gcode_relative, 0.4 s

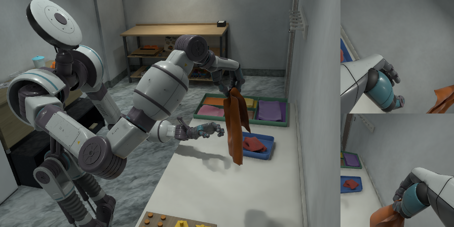R 801 -146 566, 16 11 -98, 82 55 19, 0, tips 22 50 152, 28 69 154, 5 66 153. L 716 130 218, 38 -89 24, -89 -42 -14, 37, tips 21 -29 153, 30 -87 155, 6 -87 154. Base. Camera 832 -1210 1024, -21 87 -45, 98 20 -7

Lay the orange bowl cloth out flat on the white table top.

T1 G91 G1 X-11.7 Y64.0 Z6.0 A0.2 B-0.3 C4.5 S0.0
T2 G91 G1 X-2.9 Y-17.4 Z0.6 A-8.1 B2.7 C-0.2 S36.8
T2 M100 (index) 0.0 1.1 0.0
T2 M100 (middle) 0.0 0.9 0.0
